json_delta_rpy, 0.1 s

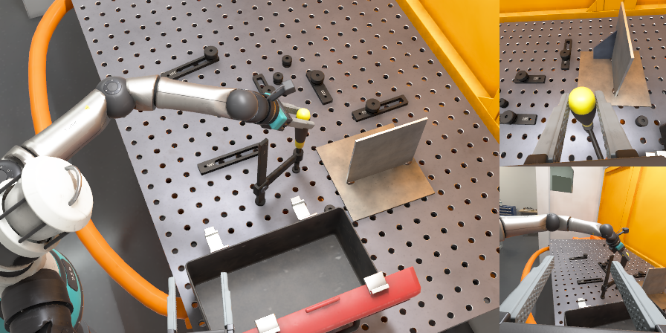R 300 -168 1314, 29 96 -7, 96 -29 1, 80. L 693 212 1121, 73 8 -68, 10 -100 -1, 34. Camera 206 -633 2441, 20 49 -85, 93 -37 0

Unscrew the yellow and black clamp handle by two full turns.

{"left": {"position": {"x": 0.2, "y": 0.6, "z": 0.2}, "rotation": {"roll": -0.1, "pitch": 0.1, "yaw": 6.2}, "grip": 0.30}}
